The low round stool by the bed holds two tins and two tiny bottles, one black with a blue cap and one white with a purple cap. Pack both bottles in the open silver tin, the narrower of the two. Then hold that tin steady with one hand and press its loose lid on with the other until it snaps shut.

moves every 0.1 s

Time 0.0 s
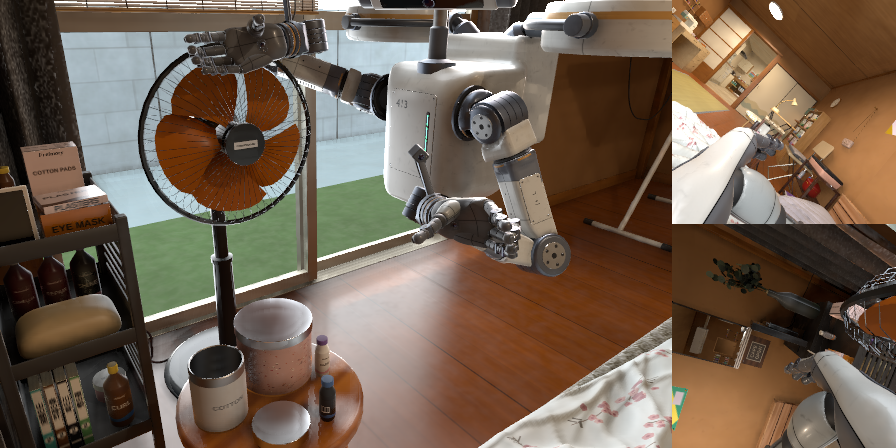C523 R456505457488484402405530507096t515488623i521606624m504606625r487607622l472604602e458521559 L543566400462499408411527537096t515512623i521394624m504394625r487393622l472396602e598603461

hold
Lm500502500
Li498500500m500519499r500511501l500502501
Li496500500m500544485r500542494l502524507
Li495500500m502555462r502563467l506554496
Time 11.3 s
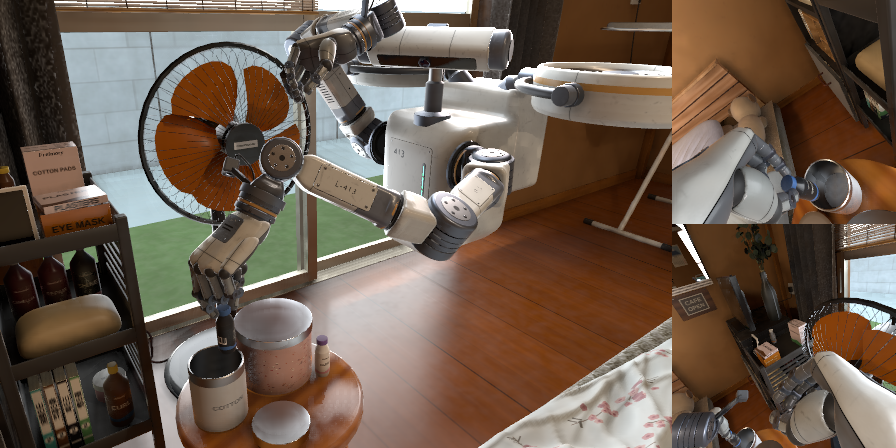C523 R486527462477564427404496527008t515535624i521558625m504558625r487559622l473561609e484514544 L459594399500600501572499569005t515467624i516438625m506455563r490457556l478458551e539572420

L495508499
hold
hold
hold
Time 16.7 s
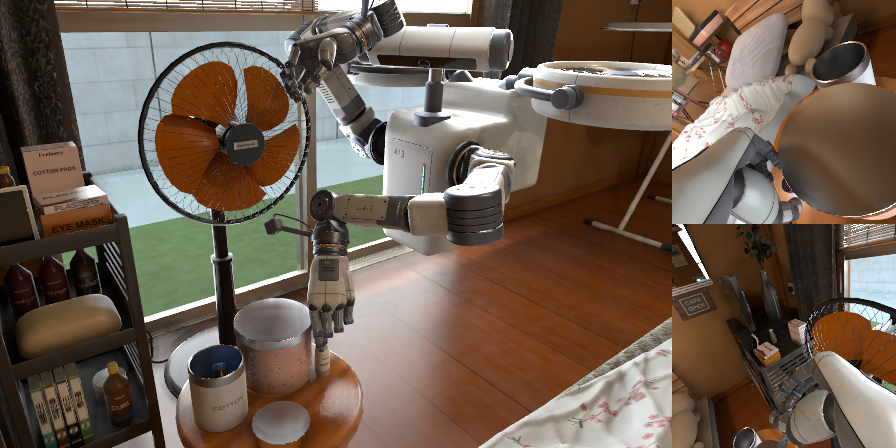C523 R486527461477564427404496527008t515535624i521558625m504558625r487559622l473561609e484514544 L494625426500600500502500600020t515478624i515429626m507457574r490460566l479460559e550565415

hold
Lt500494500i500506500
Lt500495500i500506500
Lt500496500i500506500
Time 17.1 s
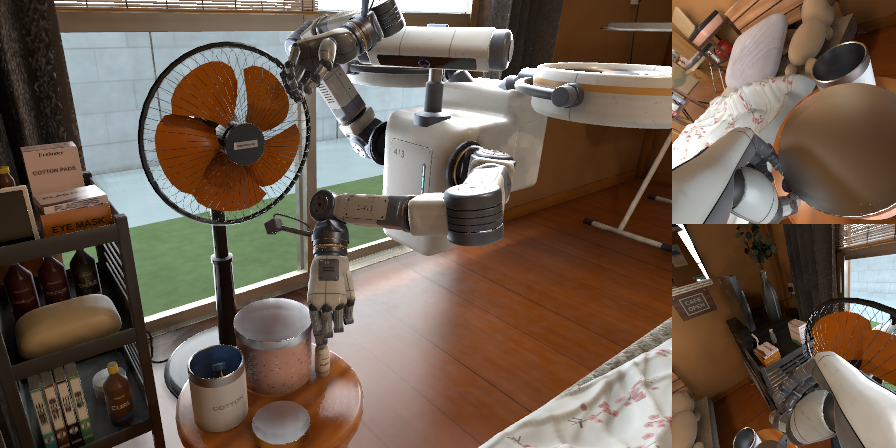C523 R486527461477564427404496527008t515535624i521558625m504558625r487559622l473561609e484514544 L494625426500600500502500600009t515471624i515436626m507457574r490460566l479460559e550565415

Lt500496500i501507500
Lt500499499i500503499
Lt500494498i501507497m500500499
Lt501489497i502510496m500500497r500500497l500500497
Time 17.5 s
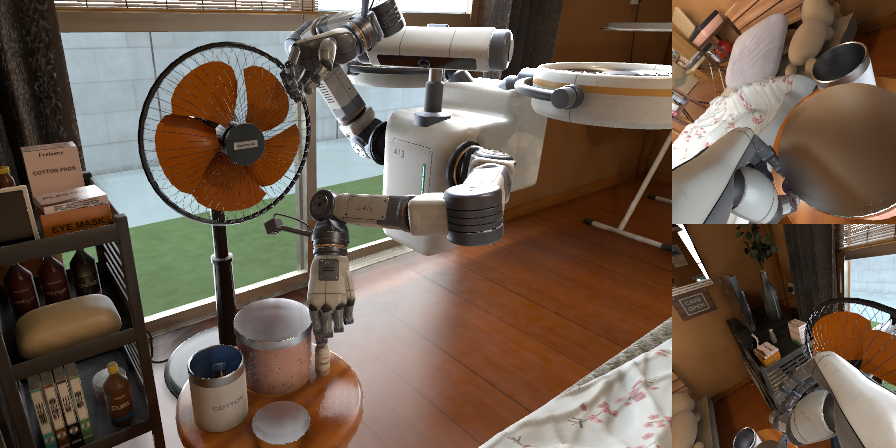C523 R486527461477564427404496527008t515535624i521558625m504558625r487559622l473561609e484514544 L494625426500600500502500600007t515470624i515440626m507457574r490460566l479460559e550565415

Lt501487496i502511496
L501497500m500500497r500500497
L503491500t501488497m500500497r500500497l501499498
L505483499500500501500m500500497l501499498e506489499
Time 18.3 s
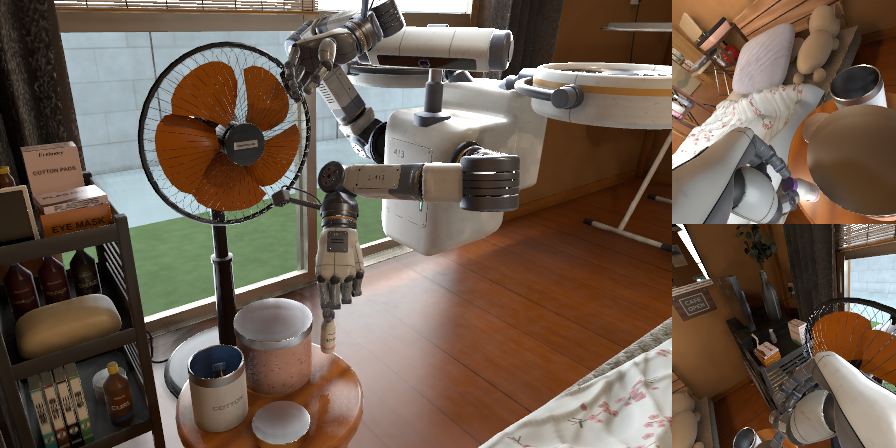C523 R485527461477564427404496527008t515535624i521558625m504558625r487559622l473561609e484514544 L497610426498600498503502600005t515469624i516440625m507456566r490460559l479459553e554551416

L493448497496502501500e505464512
L482459491496502501500e497481509
L467477482496502501500m500499498r500499499l500499499e485495508
L456491476496502501500e476501509
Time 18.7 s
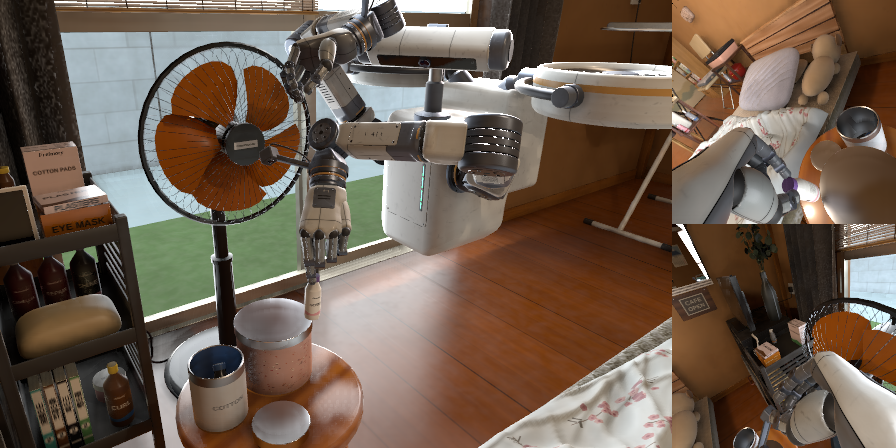C523 R486527461477564427404496527008t515535624i521558625m504558625r487559622l473561609e484514544 L489592422497600492506508600006t515469624i516440625m507456564r490459557l478459552e552541420

L452498474496502502500e472505510
L451500473496502502500r500498499e470507512
L452501473496503502500e469509514
L453502474495503502500e468511517
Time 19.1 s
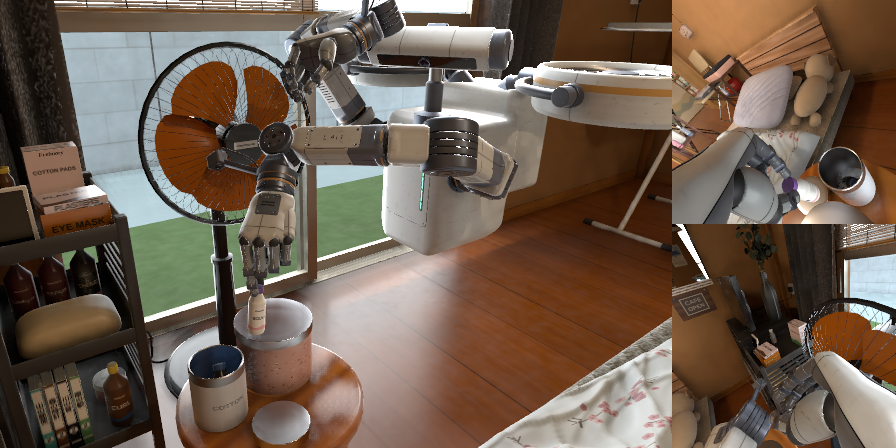C523 R486527462477564427404496527008t515535624i521558625m504558625r487559622l473561609e484514544 L467591410495599488509513599006t516469624i516440625m507455563r490457556l478458551e539544426

L457504476495502502500
L466508482496502502500
L478513489497502502500
L489512494498501502500
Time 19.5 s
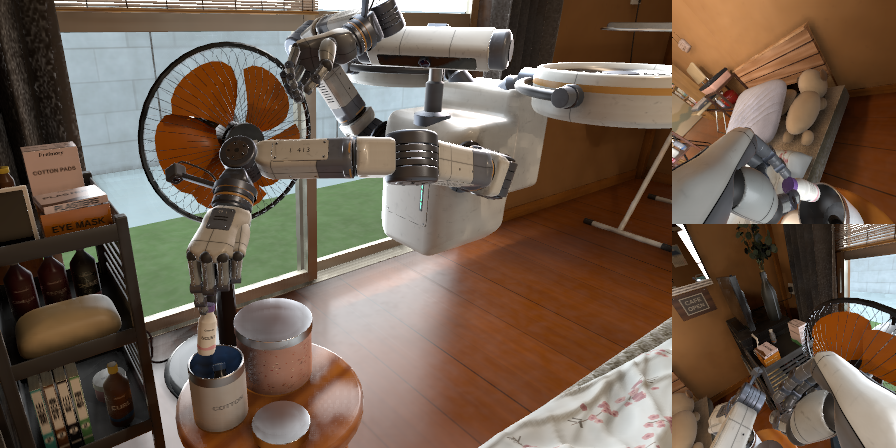C523 R486527461477564427404496527008t515535624i521558625m504558625r487559622l473561609e484514544 L453594402493598484511517598006t516469624i516440625m507455563r490457556l478458551e528550432

hold
L499501500499500501500
hold
hold
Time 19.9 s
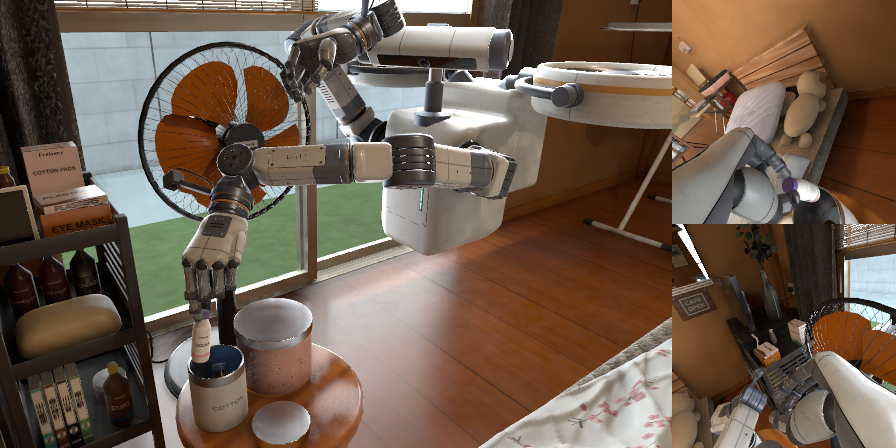C523 R486527461477564427404496527008t515535624i521558625m504558625r487559622l473561609e484514544 L451596401491598482512519598006t516469624i516440625m507455563r490457556l478458551e527551433

L500509500
L500519500
L500530500
L500536500
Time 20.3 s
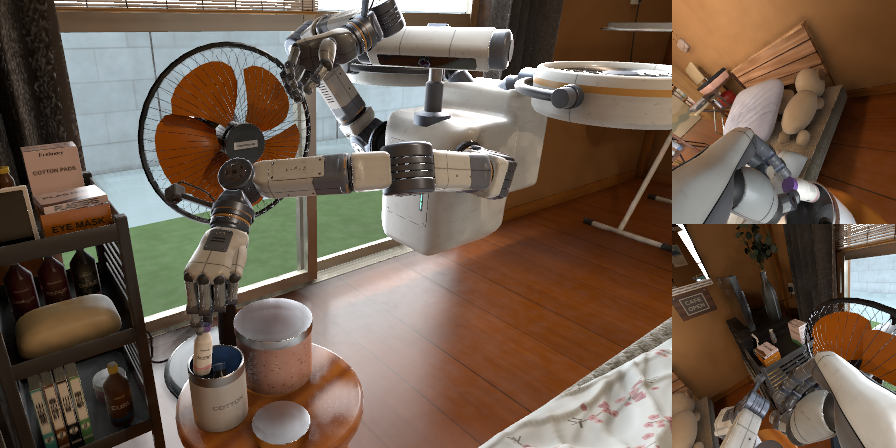C523 R486527462477564427404496527008t515535624i521558625m504558625r487559622l473561609e484514544 L451604401491598482511519598006t516469624i516440625m507455563r490457556l478458551e527555432

L500536500e497513500
L500529500e496511501
L500521500
L500516500
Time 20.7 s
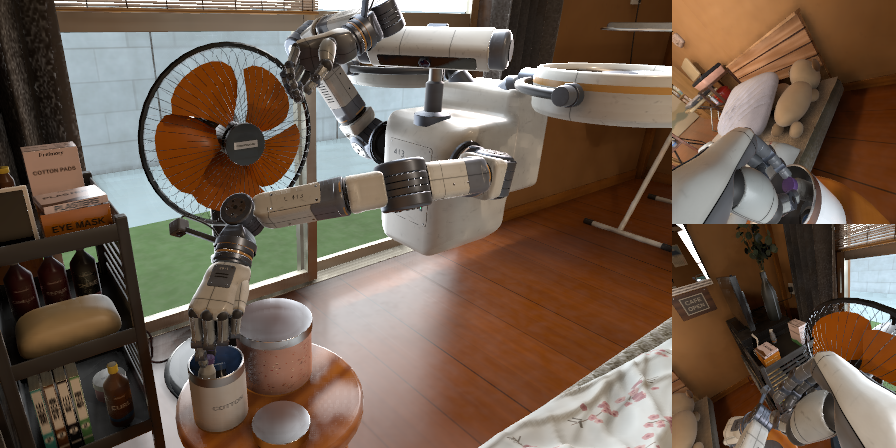C523 R486527461477564427404496527008t515535624i521558625m504558625r487559622l473561609e484514544 L451617401491598482511519598006t516469624i516440625m507455563r490457556l478458551e526560432

L500512500
L500511500
L500506500
L500502500
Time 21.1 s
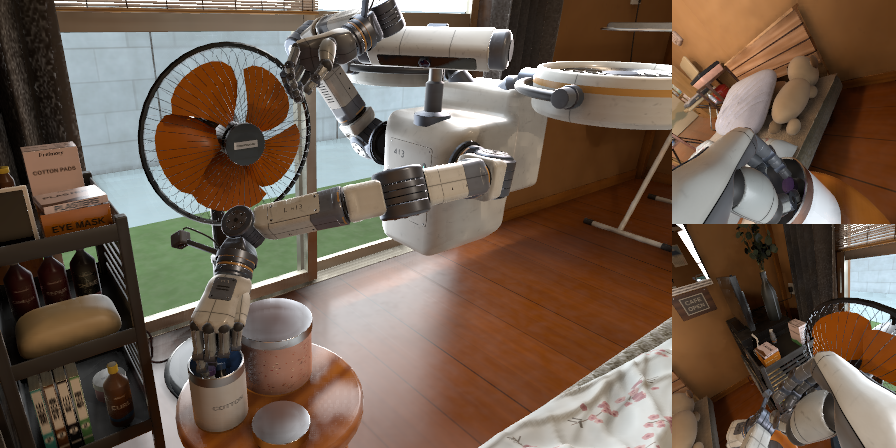C523 R486527461477564427404496527008t515535624i521558625m504558625r487559622l473561609e484514544 L451621401491598482511519598006t516469624i516440625m507455563r490457556l478458551e525563432

hold
hold
L500499500t501494499i501505499
L500496500t501500500i500501500
L500488500t500502500i500498500
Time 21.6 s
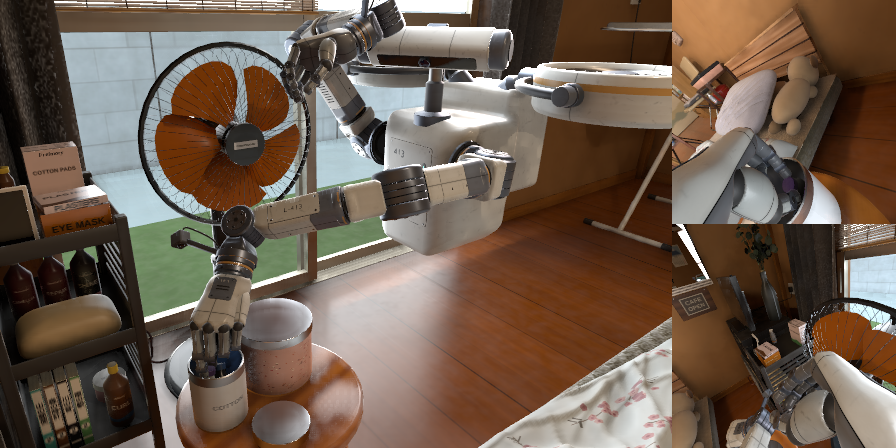C523 R486527461477564427404496527008t515535624i521558625m504558625r487559622l473561609e484514544 L451621401491598482511519598007t516469625i516439626m507455563r490457556l478458551e525563432

L500481500500501500500t500504500i500496500
L500477500500505499500
L502475499501509498500i499496500m500501503r500502502l500501502
L511481496502513497500m500501506r500501504l501502503
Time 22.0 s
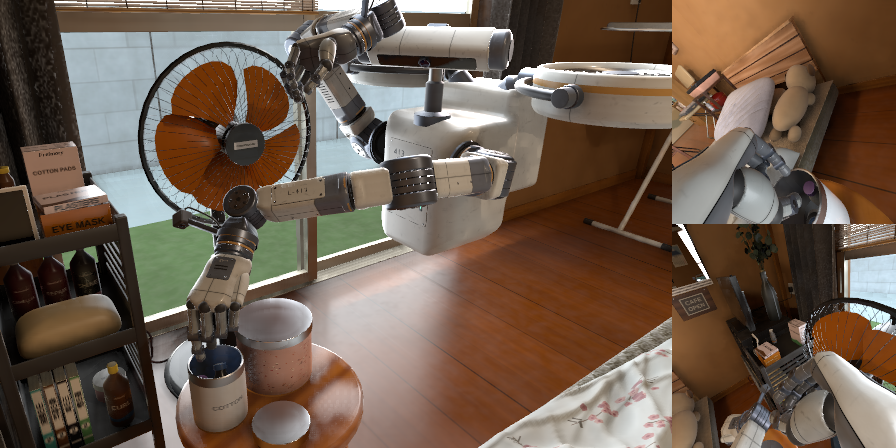C523 R486527461477564427404496526008t515535624i521558625m504558625r487559622l473561609e484514544 L452611401491598483519518596012t516473625i516435626m507455563r490457556l478459551e528557429

L520488494503517497500t499500500r500502507l501502505e534483477
L527495493503518497500l500501503
L532499492503518496500m499500502r500500504
L532501492503518496500m499500502r500500502l500500502
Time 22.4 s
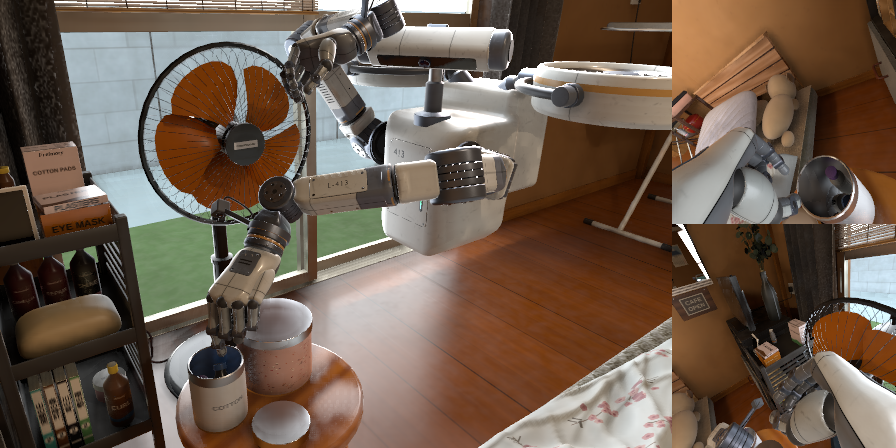C523 R486527461477564427404496526008t515535624i521558625m504558625r487559622l473561609e484514544 L463608398492599489545514589013t515473625i515434626m507456569r490459563l478461556e545552419

L531502492503518497500r500500502
L527506493503518497500m500500502
L522511494503518496500m500500502r500500502l500500502
L516518495503518496500m500500502r500501501
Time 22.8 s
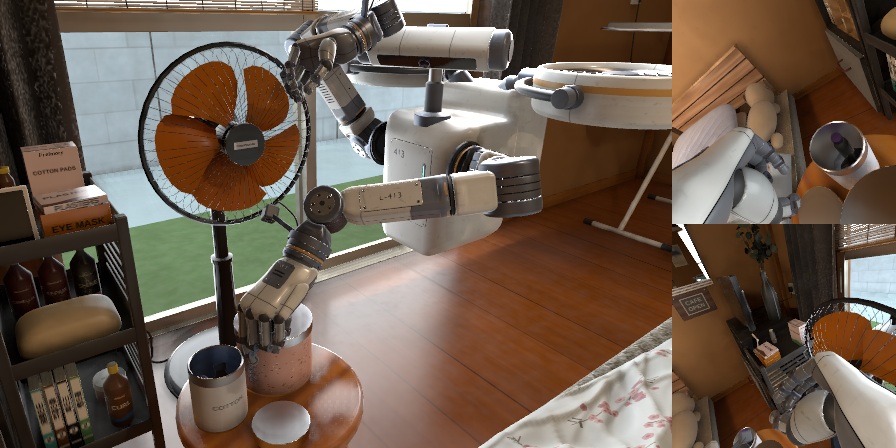C523 R486527462477564427404496526008t515535624i521558625m504558625r487559622l473561609e484514544 L475610395495600494568508573013t515473625i515433626m506457571r490459565l478461558e562554413

L511523496503517497500m500500502
L506526498503516497500m500500502l501500501
L502526499502515497500m500500502
L500521500501512498500e498507499
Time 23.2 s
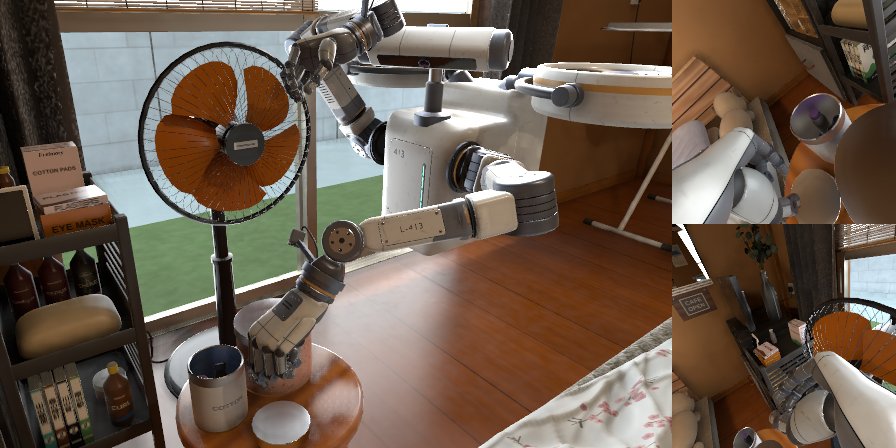C523 R486527462477564427404496526008t515535624i521558625m504558625r487559622l473561609e484514544 L478621395498600499584502554013t515473625i515433626m506457573r490460566l479461560e566560411

L500514500501508499500e498502500
L500507500e498501500
hold
L500500500
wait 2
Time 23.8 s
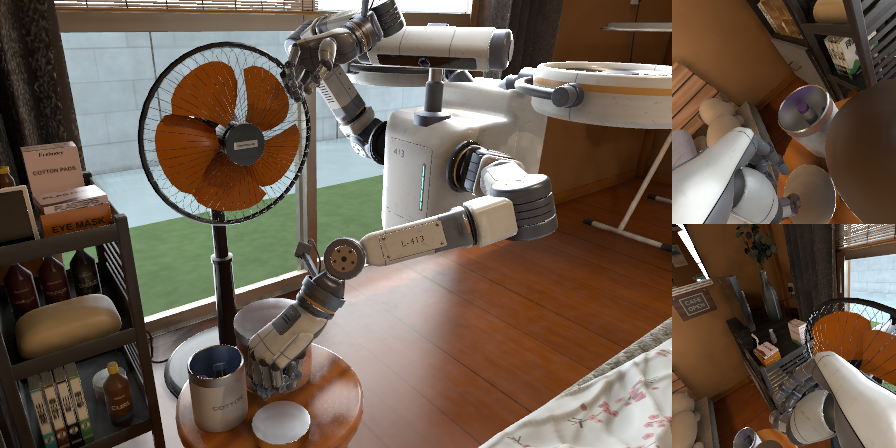C523 R486527461477564427404496527008t515535624i521558625m504558625r487559622l473561609e484514544 L478625394499600500588501548013t515473625i515433626m506457574r490460566l479461560e566561411

Lt500504501i500494501m500500505r500500501
Lt500516502i500484502m499498520r500502512l500501504
Lt500529501i502471501m498477542r498488541l500500525
Lt500532498i503472498m497445544r496456553l497477545
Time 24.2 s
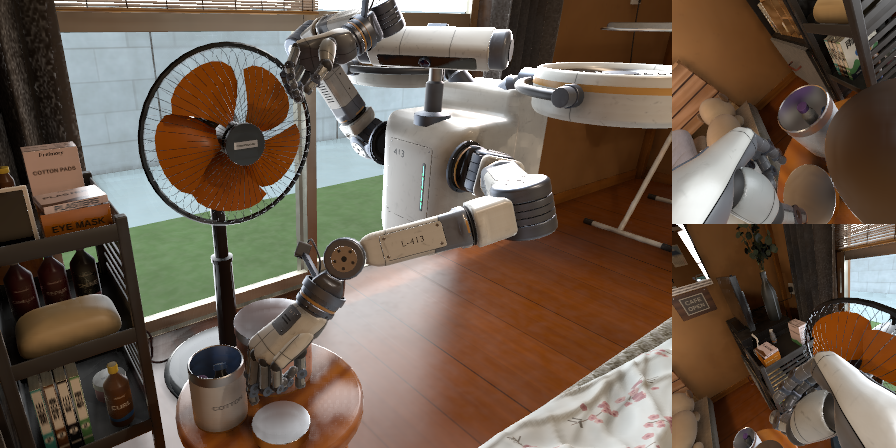C523 R486527462477564427404496527008t515535624i521558625m504558625r487559622l473561609e484514544 L478625395499600500588501548051t515495627i516410628m505446608r489458595l479463576e566561411

Lt500524496i502479496m499447529r496439541l491443539
Li504489497m500464508r499451515l492437516
Lm501482500r501474501l496459497
Lr501487498l500484494
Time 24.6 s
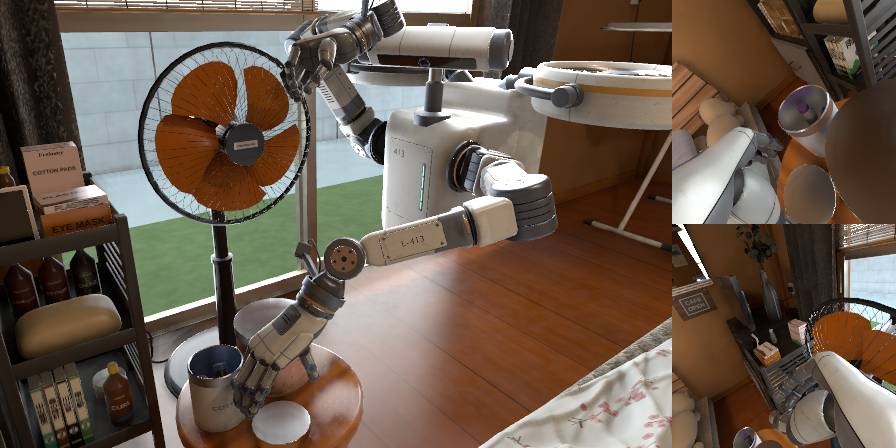C523 R486527462477564427404496527008t515535624i521558625m504558625r487559622l473561609e484514544 L478625394499600500588501548096t515512623i520395624m504399626r487400623l471400605e566561411

Lm500495500
hold
hold
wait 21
L500508500500500499500
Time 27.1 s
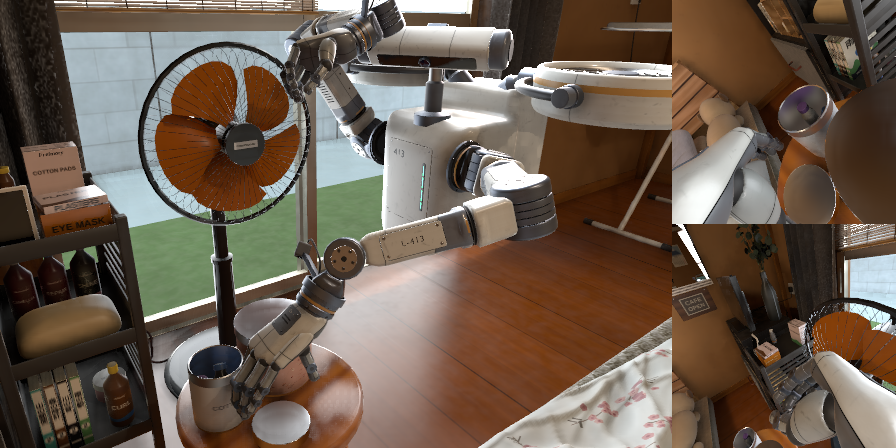C523 R486527462477564427404496527008t515535624i521558625m504558625r487559622l473561609e484514544 L478625395499600500588501548096t515512623i521395624m504394625r487393622l472396602e566561411

L501517501
L502522501
L501521501501500499500
L501518501
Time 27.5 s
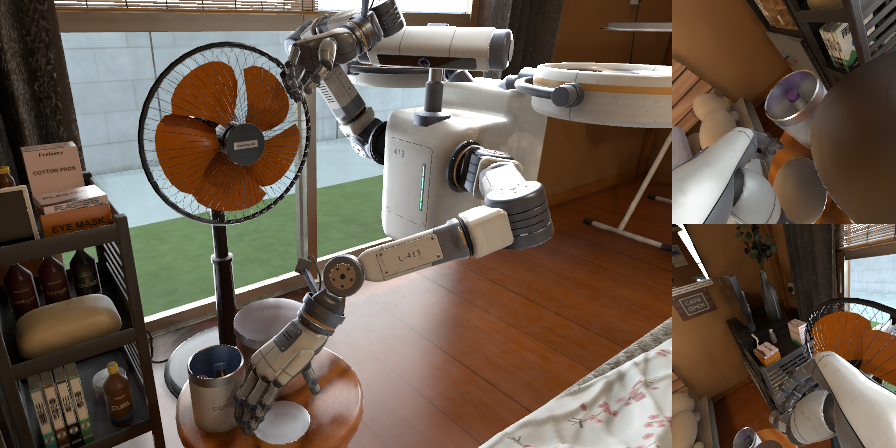C523 R486527462477564427404496527008t515535624i521558625m504558625r487559622l473561609e484514544 L478633395501600500588499548096t515512623i521395624m504394625r487393622l472396602e564564411

L501516500500500500500
L500514500
L500512500
L500506500
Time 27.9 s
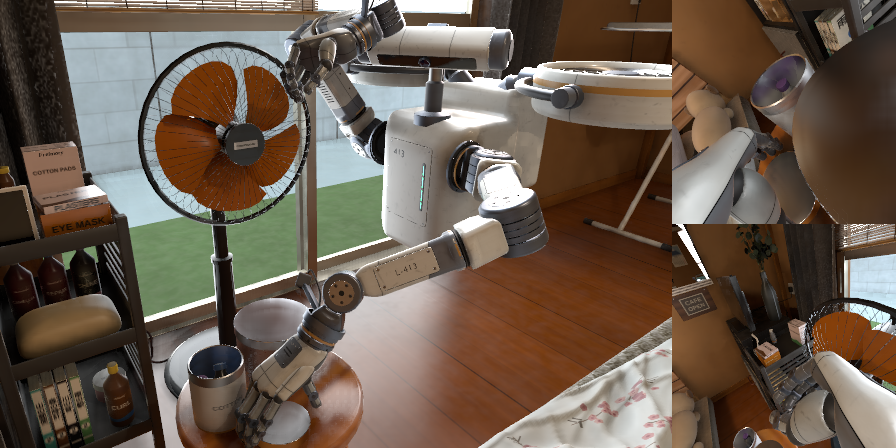C523 R486527462477564427404496527008t515535624i521558625m504558625r487559622l473561609e484514544 L478640395501600500588499548096t515512623i521395624m504394625r487393622l472396602e563567411

hold
L500500500
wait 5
Lt500490502i500509502m500505500r500505500l500503502
hold
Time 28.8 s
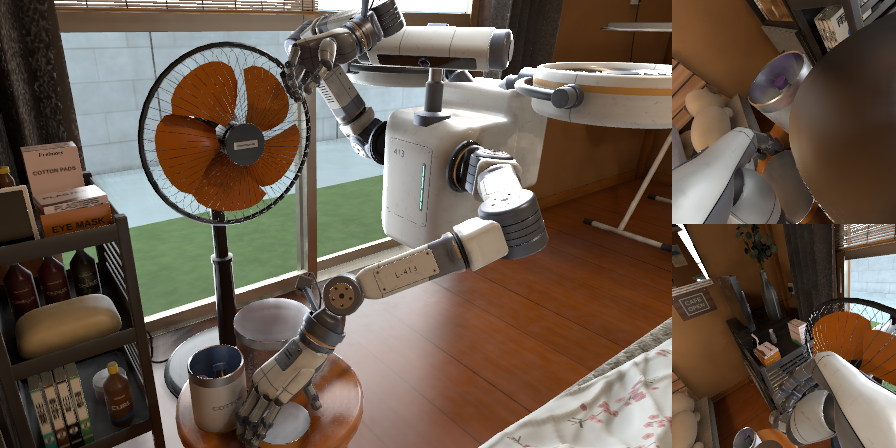C523 R486527462477564427404496527008t515535624i521558625m504558625r487559622l473561609e484514544 L479640395501600500588499548096t515510623i521397625m504395625r487394622l472396603e563567411

Li500508501l500503502
Lt500495500i500504500m500505500r500504500l501504502
Lt500501500i500498500
Lm500505500r500504500l500503502
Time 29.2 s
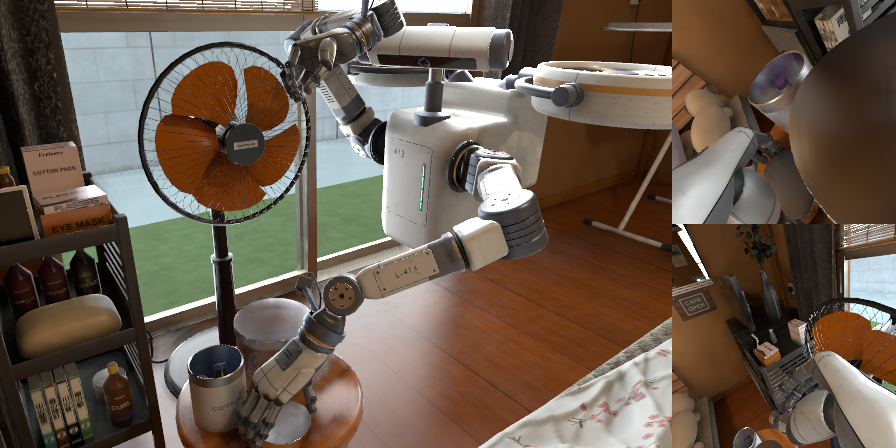C523 R486527462477564427404496527008t515535624i521558625m504558625r487559622l473561609e484514544 L479640395501600500588499548087t515504624i521402625m504401625r488401622l472401605e563567411

Lt500497500i500502500m499500500r500507500l500505502
Lt500486501i500508500m500501500l500504502
Lt501478501i500511501m500503500
Lt501476501i500512501m501506500
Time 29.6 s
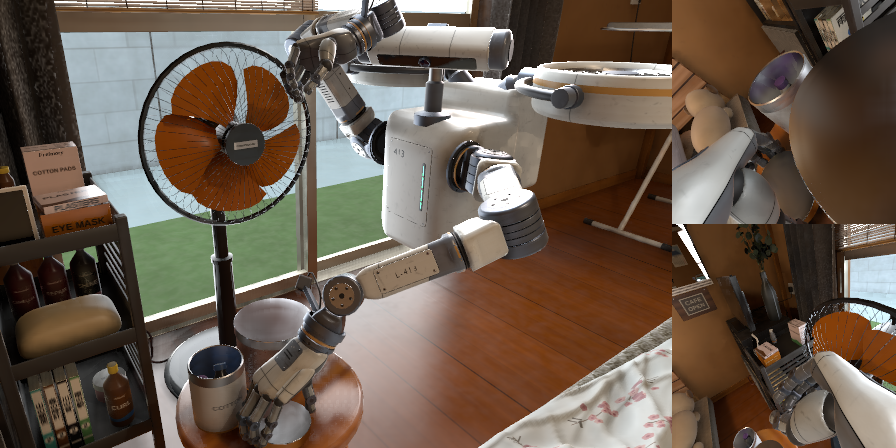C523 R486527462477564427404496527008t515535624i521558625m504558625r487559622l473561609e484514544 L479640395501600500588499548084t515501625i521403625m504401625r487406622l472407608e563567411

L500497500t500478501r500502500
L500490500t500478500i499514501m500508500r500503500l500501500
L500480500500501500500
L500470500500503500500e507486500
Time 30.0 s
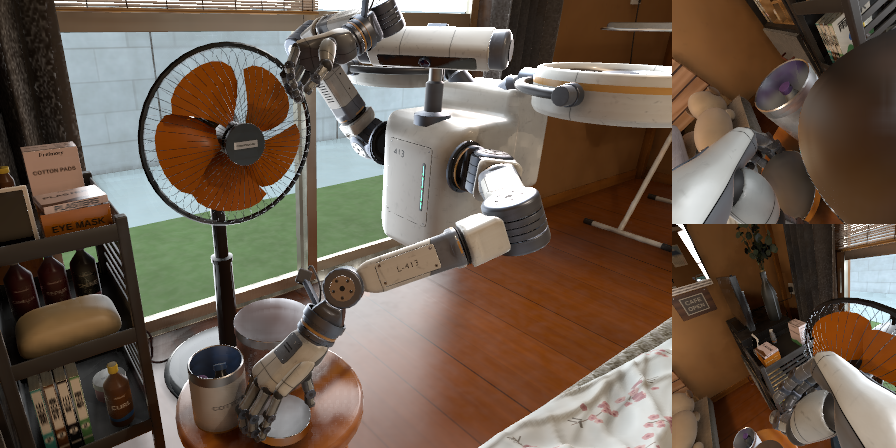C523 R486527461477564427404496527008t515535624i521558625m504558625r487559622l473561609e484514544 L479637395501600500588499548083t515501625i521404625m504401625r487406622l472407608e564566411

L499461500500505500500e507481501
L499454500500506500500
L497453501500507500500
L488459504500507500500
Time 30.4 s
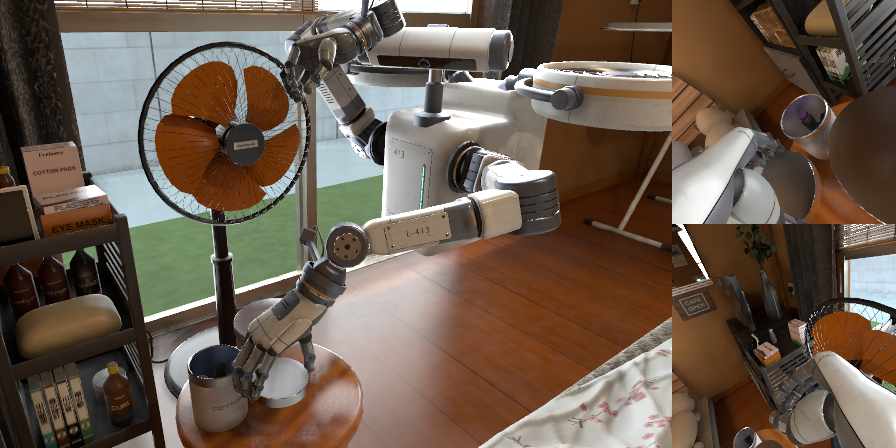C523 R486527462477564427404496527008t515535624i521558625m504558625r487559622l473561609e484514544 L478617395500600500592500540083t515501625i521404625m504402625r487407622l472407608e567558411

L478469507500507500500
L468484511500507500500
L463495512500506500500
L463501512500505500500
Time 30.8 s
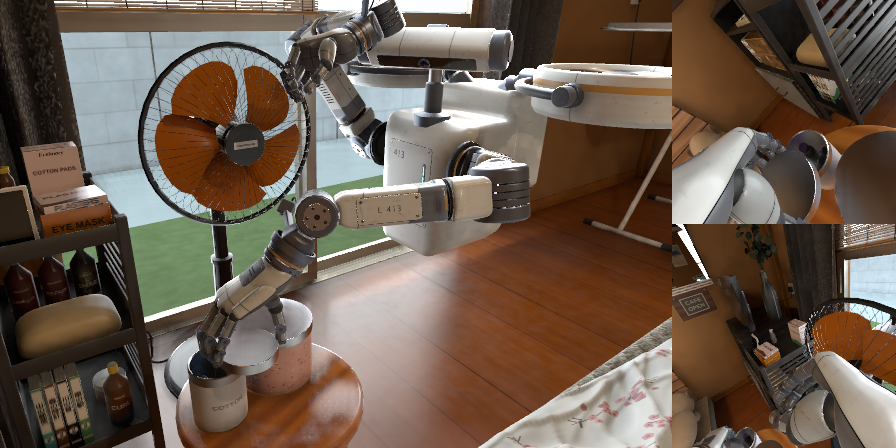C523 R486527461477564427404496527008t515535624i521558625m504558625r487559622l473561609e484514544 L465608400501600500595500530083t515501625i521404625m504402625r487407622l472407608e555556414

L467503511500504501500
L476507508500504501500t499477500m501507500r501503500
L487508504500504501500
L495505502
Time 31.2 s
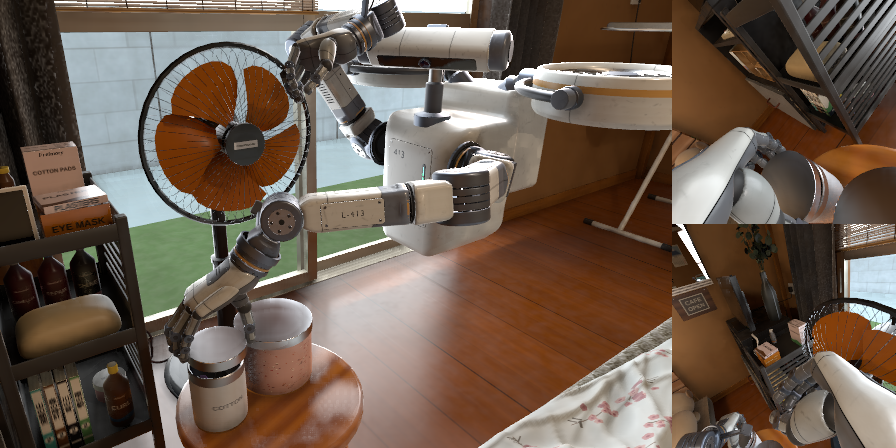C523 R486527461477564427404496527008t515535624i521558625m504558625r487559622l473561609e484514544 L455611403500600500597500524083t514501624i521404625m504402625r488407622l472407608e545559418

hold
hold
L500500499
Le499495501
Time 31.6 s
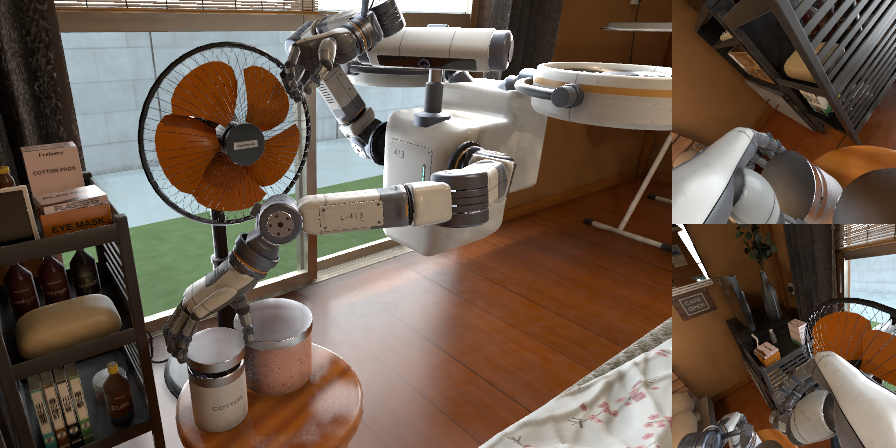C523 R486527462477564427404496527008t515535624i521558625m504558625r487559622l473561609e484514544 L454611403500600500597500523083t514501624i521404625m504402625r488407622l472407608e545560418

hold
hold
hold
L502503503494500503500
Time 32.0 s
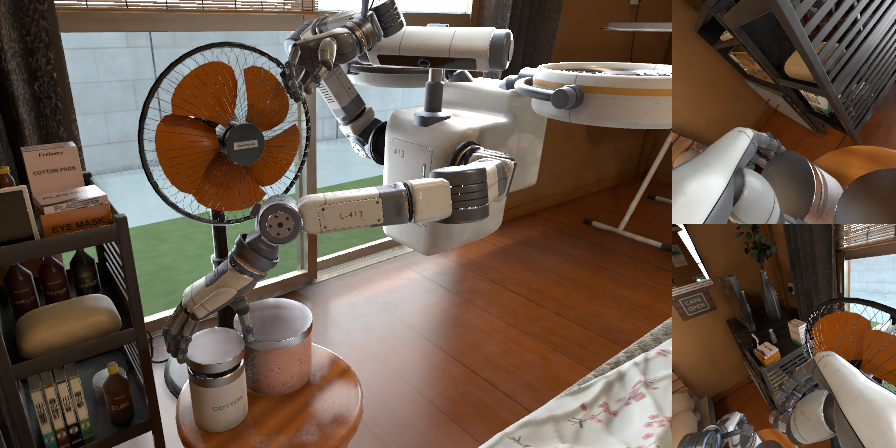C523 R486527461477564427404496527008t515535624i521558625m504558625r487559622l473561609e484514544 L454611403500600500597500523083t514501624i521404625m504402625r488407622l472407608e544558418

L503507505490500505500
L502507505493500504500
L501507502497500502500
L499505500
